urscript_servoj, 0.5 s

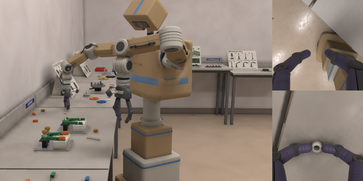R joints 87 70 -124 62 -55 16 2, 307 -631 5, 0 0 -100, 8 100 0, 15, tips 0 -18 129, 0 14 130. L joints 123 49 -122 116 -75 16 -101, 350 339 191, -1 0 -100, 27 -96 0, 27, tips 0 22 146, 0 -22 146. Torso joints 522. Base. Camera 982 1628 602, -47 -86 -20, -88 47 1
servoj([1.5190, 1.2223, -2.1673, 1.0790, -0.9526, 0.2739, 0.0374]) # right
rq_move(224) # right
set_thumb([0.000, -0.018, 0.129]) # right
set_index([0.000, 0.014, 0.130]) # right
servoj([2.1544, 0.8550, -2.1248, 2.0280, -1.3148, 0.2785, -1.7660]) # left
rq_move(200) # left
set_thumb([0.000, 0.022, 0.146]) # left
set_index([0.000, -0.022, 0.146]) # left
set_torso([0.522])
set_base([0.000, 0.000, 0.0000])

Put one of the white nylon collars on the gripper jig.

servoj([1.6455, 1.2577, -2.1101, 1.3081, -1.0987, 0.1338, 0.1066]) # right
rq_move(254) # right
set_thumb([0.000, -0.016, 0.129]) # right
set_index([0.000, 0.010, 0.128]) # right
servoj([2.1541, 0.8553, -2.1251, 2.0271, -1.3145, 0.2785, -1.7671]) # left
rq_move(199) # left
set_thumb([0.000, 0.023, 0.146]) # left
set_base([0.000, 0.000, -0.0004])
